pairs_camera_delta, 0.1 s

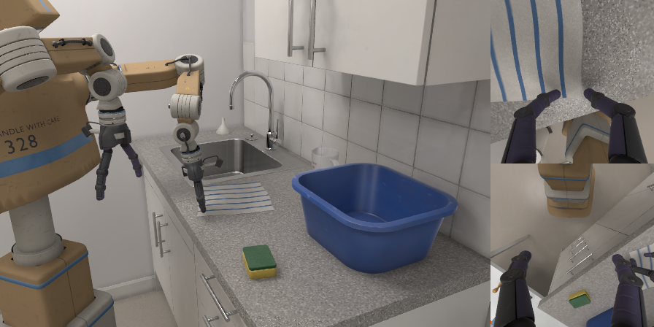R -302 45 983, 1 94 34, 36 -32 88, 126, tips 0 -74 146, 0 74 147. L -130 124 1242, 17 92 35, 12 34 -93, 36, tips 0 27 146, 0 -26 147. Camera 567, -1 -94 -34

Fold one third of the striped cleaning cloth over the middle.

R: position x=+0 y=+0 z=+0 | L: position x=+1 y=+1 z=+0 grip=+1 thumb thumb_x=+0 thumb_y=+0 thumb_z=+1 index index_x=+0 index_y=+0 index_z=+0
